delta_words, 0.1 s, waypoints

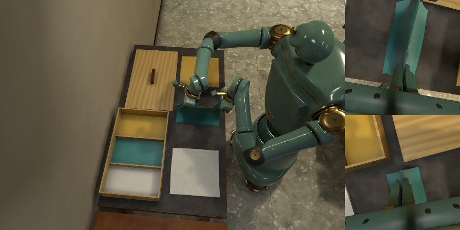R 50 1077 694, -31 95 4, 12 0 99, 5. L 211 1077 676, -37 93 5, 11 0 99, 4. Base. Camera 1958, 0 86 51, 100 0 0

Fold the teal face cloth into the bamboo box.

R left 4 up 37 away 5 tipaway 0 close 2 L left 4 up 37 away 5 ccw 1 close 3
